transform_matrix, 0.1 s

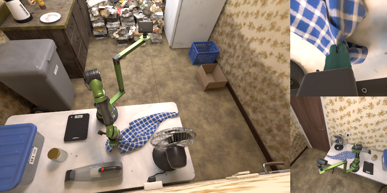R 237 -116 839, -3 2 -100, 60 -80 -3, 3. Camera 534 -223 1819, -32 44 -84, 78 62 3
matrix: 0.801 0.598 -0.031 0.237 0.598 -0.801 0.018 -0.116 -0.014 -0.033 -0.999 0.839; gripper: 0.003

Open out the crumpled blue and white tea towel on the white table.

matrix: 0.769 0.639 0.000 0.244 0.639 -0.769 -0.001 -0.132 -0.001 0.001 -1.000 0.811; gripper: 0.000
